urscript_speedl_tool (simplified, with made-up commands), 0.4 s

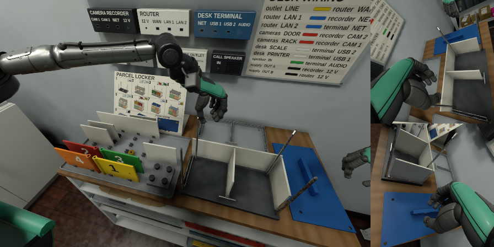R 500 422 227, 0 100 0, -70 0 71, 25, tips 15 27 124, 21 67 126, 4 67 125, -12 67 122, -27 70 109. L 70 292 347, 0 100 0, -96 0 -29, 25, tips 15 -27 124, 21 -67 125, 4 -67 126, -13 -67 122, -28 -69 109. Base. Head 15 40. Camera 614, -1 67 74, 100 1 0

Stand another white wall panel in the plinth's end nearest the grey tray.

right: speedl(in_tool([0.000, 0.000, 0.000, 0.00, 0.00, 0.00]), a=5)
right: rq_move(191)
right: set_thumb([0.000, 0.000, 0.000])
right: set_index([0.000, 0.000, 0.000])
right: set_middle([0.000, 0.000, 0.000])
right: set_ring([0.000, 0.000, 0.000])
right: set_little([0.000, 0.000, 0.000])
left: speedl(in_tool([-0.081, 0.099, -0.003, 0.01, 0.00, -0.66]), a=5)
left: rq_move(188)
left: set_thumb([0.000, 0.000, 0.000])
left: set_index([0.000, 0.000, 0.000])
left: set_middle([0.000, 0.000, 0.000])
left: set_ring([0.000, 0.000, 0.000])
left: set_little([0.000, 0.000, 0.000])
set_base([0.000, 0.000, 0.000])
set_head([0.00, 0.00])
